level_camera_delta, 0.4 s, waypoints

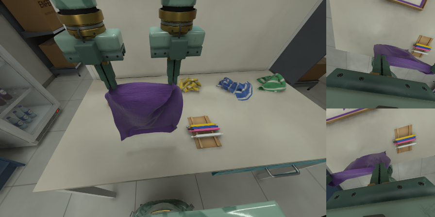R 27 182 269, 0 100 -1, 100 0 10, 2. L -142 182 249, 0 100 0, 99 0 10, 2. Base. Head -6 49. Camera 1308, 0 75 66, 100 0 0

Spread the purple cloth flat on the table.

R501500500500500500498 L500501501500500500498 B500500500
